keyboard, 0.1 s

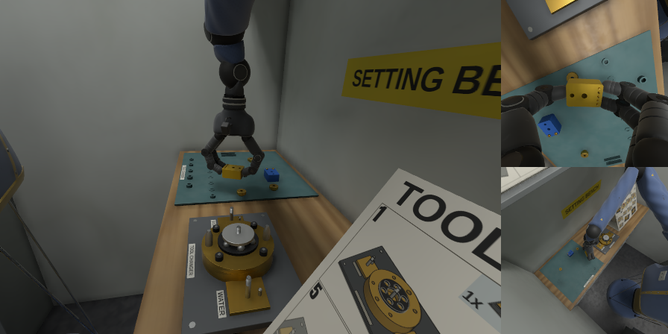R -37 252 598, 1 100 1, -97 0 26, 51, tips 0 -38 164, 15 36 163, -15 36 162. Camera 328, 2 37 93, 100 -5 0

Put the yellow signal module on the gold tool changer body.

> d1 r4 s24 q4 x15
